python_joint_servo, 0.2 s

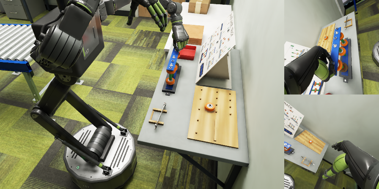R joints 125 37 -70 102 -87 109 -114, 405 -134 1281, 0 0 -100, 100 0 0, 96, tips 15 -12 123, 21 106 124, 4 106 125, -13 107 122, -28 104 102. L joints 95 71 -99 103 110 -53 -34, 462 285 945, -1 1 -100, -53 85 1, 1, tips 17 -34 106, 19 -57 107, 6 -43 69, -10 -40 61, -21 -40 55. Torso joints 403. Base. Camera 595 -816 1599, -22 71 -67, 96 27 -3
right.servo_j([2.187, 0.641, -1.214, 1.786, -1.519, 1.908, -1.991])
right.gripper.move(0.096)
right.move_thumb(0.015, -0.012, 0.123)
right.move_index(0.021, 0.106, 0.124)
right.move_middle(0.004, 0.106, 0.125)
right.move_ring(-0.013, 0.107, 0.122)
right.move_little(-0.028, 0.104, 0.102)
left.servo_j([1.653, 1.244, -1.735, 1.794, 1.921, -0.929, -0.596])
left.gripper.move(0.001)
left.move_thumb(0.017, -0.034, 0.106)
left.move_index(0.019, -0.057, 0.107)
left.move_middle(0.006, -0.043, 0.069)
left.move_ring(-0.010, -0.040, 0.061)
left.move_little(-0.021, -0.040, 0.055)
torso.move(0.403)
base.move(0.000, 0.000, 0.000)

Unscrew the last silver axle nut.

right.servo_j([2.186, 0.641, -1.215, 1.784, -1.520, 1.907, -1.992])
left.servo_j([1.686, 1.297, -1.769, 1.932, 1.624, -0.834, -0.093])
left.gripper.move(0.000)
left.move_thumb(0.018, -0.039, 0.104)
left.move_index(0.019, -0.052, 0.105)
left.move_middle(0.006, -0.043, 0.066)
left.move_ring(-0.010, -0.040, 0.058)
left.move_little(-0.021, -0.040, 0.053)
